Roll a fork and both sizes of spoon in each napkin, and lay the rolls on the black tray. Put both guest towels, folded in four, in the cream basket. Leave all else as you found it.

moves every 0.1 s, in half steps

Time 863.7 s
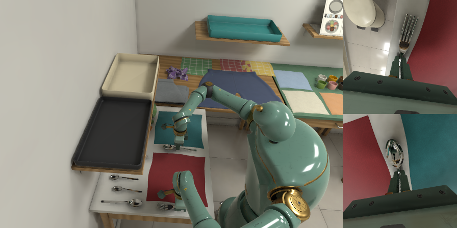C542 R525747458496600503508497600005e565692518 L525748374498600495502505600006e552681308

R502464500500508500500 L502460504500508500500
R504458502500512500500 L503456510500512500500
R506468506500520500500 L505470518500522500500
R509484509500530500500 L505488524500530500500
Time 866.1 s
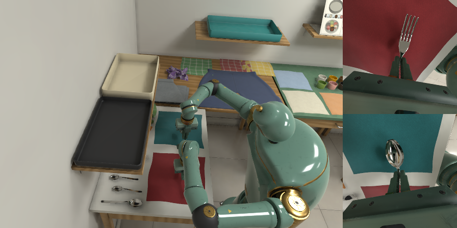C542 R534739470502600503599498511005e575694529 L532742407494600501598505517006e542687336

R508498507500530500500 L506508528500530502500
R506498506500524500500 L506514526502524502500
R504498502500514500500 L503522520502514500500
L503526512
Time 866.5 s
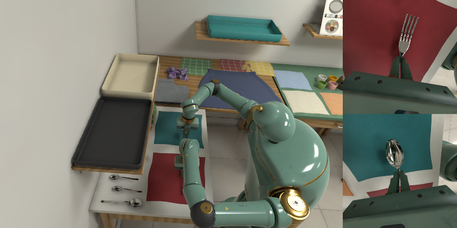C542 R536739471503600503600498493005e577695530 L533746413495600502600505499006e541691341

L502522504
L502512502
L500504500
hold
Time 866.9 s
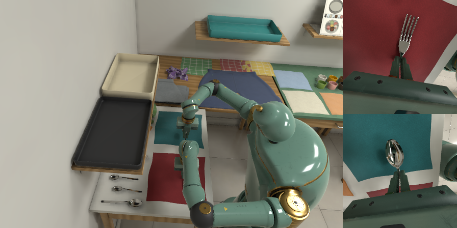C542 R536738471503600503600497493005e577695530 L533749413494600502600506499006e541694341

hold
hold
L502500500498502500524
hold
L502498500500500500500
